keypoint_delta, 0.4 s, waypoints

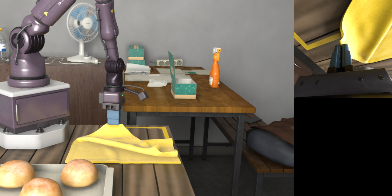R -98 356 1140, 0 100 0, -15 0 -99, 3. Camera 417, 1 24 97, 100 -3 0

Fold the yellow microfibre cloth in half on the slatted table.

R480459463506499506499500498
